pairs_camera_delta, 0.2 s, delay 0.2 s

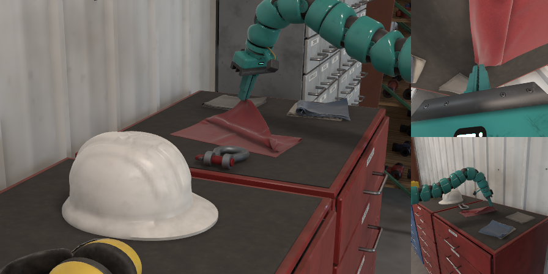R 101 -111 1663, -24 82 52, -79 14 -59, 2. Camera 458, 1 -96 -29

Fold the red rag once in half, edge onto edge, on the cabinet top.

position x=-69 y=-21 z=-49 rotation rx=+3.7 ry=-7.9 rz=+0.1 grip=-2
